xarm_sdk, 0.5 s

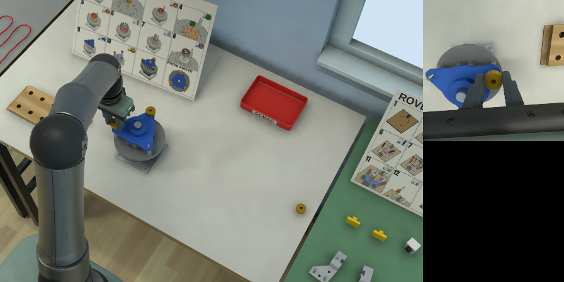R 450 167 967, 1 0 -100, -2 100 0, 26. Base. Camera -184 -446 2303, 46 24 -86, 51 -86 3
arm.set_servo_cartesian([450.3, 166.7, 966.8, -179.8, 0.3, -179.0])
arm.set_gripper_position(197)
base.move(0.0, 0.0, 0.0)

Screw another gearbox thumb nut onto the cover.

arm.set_servo_cartesian([451.2, 166.2, 958.0, -180.1, -0.1, -166.6])
arm.set_gripper_position(0)
base.move(0.0, 0.1, 0.0)
